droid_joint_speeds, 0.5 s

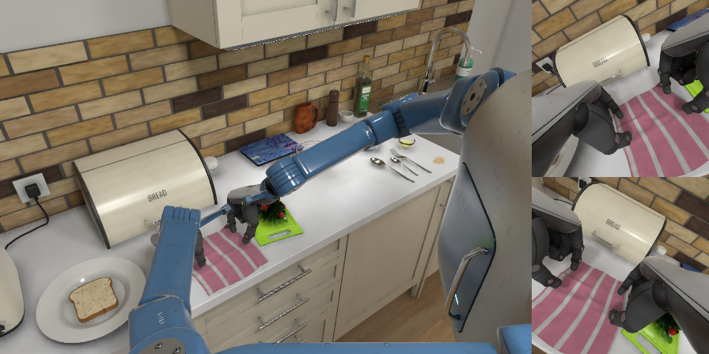R joints 17 63 -43 122 18 -76 98, 620 -386 957, 13 17 -98, 76 -65 -1, 24, tips 21 35 176, 21 99 178, 9 62 105, -14 57 94, -30 55 85. L joints 71 4 -97 73 60 -41 42, 721 -274 958, -15 -14 -98, -74 67 2, 20, tips 22 -37 177, 22 -96 178, 9 -62 105, -14 -57 94, -31 -56 84. Torso joints 567. Camera 370 439 1765, 16 -80 -58, -98 -19 -2

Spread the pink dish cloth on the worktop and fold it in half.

[-0.04, -0.04, -0.03, 0.01, -0.09, -0.02, 0.06, 0.82, 0.000, 0.000, 0.000, 0.000, 0.000, 0.000, 0.000, 0.000, 0.000, 0.000, 0.000, 0.000, 0.000, 0.000, 0.000, -0.03, 0.05, -0.04, 0.08, -0.13, 0.03, 0.14, 0.85, 0.000, 0.000, 0.000, 0.000, 0.000, 0.000, 0.000, 0.000, 0.000, 0.000, 0.000, 0.000, 0.000, 0.000, 0.000, 0.000]
